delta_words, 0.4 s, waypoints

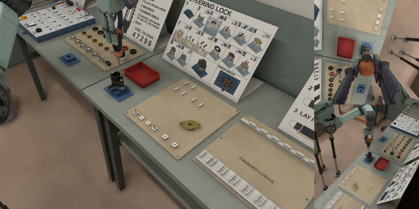R -133 428 797, 0 100 0, -58 0 -82, 31. Base. Camera 682, 0 68 73, 100 0 0

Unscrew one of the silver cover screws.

R cw 55 close 9 B500500500
